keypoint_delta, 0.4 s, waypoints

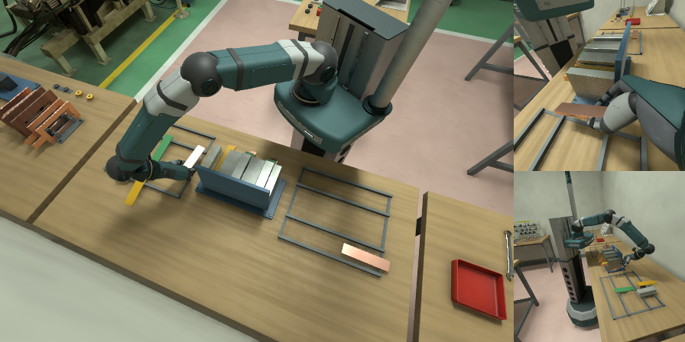R -251 761 464, 13 72 68, 90 20 -38, 13, tips 15 27 124, 15 66 126, 6 44 68. Base. Camera 842, -1 87 50, 100 1 0

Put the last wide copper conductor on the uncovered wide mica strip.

R501423487508495502484494509t503523492i504476491m500500497 B500500500
